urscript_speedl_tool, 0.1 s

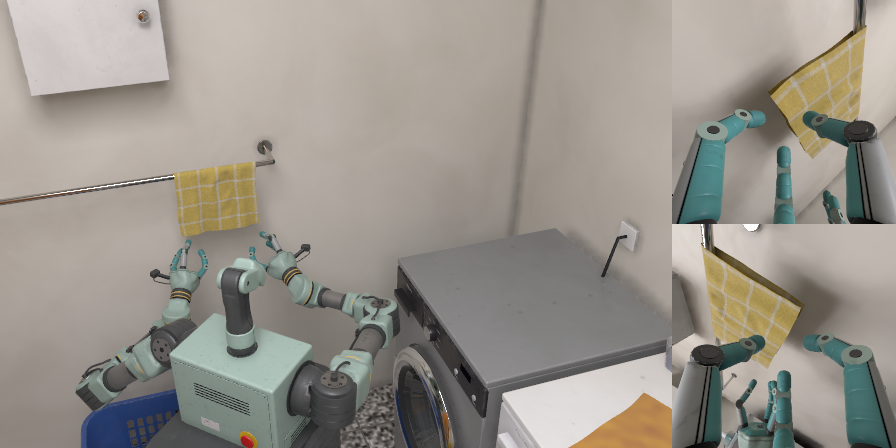R -254 1128 1828, -60 -25 76, -19 97 17, 50, tips 0 -33 146, 29 17 146, -29 17 146. L -474 1137 1810, 5 -40 91, 3 -91 -41, 50, tips 0 33 147, 28 -17 147, -28 -17 147. Camera 2064, -1 50 86, 100 2 0

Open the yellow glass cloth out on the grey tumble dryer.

speedl(in_tool([-0.001, 0.006, 0.014, 0.05, 0.10, -0.04]), a=5) # right
rq_move(165) # right
set_thumb([0.000, 0.000, 0.000]) # right
set_index([0.000, 0.000, 0.000]) # right
set_middle([0.000, 0.000, 0.000]) # right
speedl(in_tool([0.004, -0.008, 0.000, 0.05, 0.06, -0.02]), a=5) # left
rq_move(166) # left
set_thumb([0.000, 0.000, 0.000]) # left
set_index([0.000, 0.000, 0.000]) # left
set_middle([0.000, 0.000, 0.000]) # left
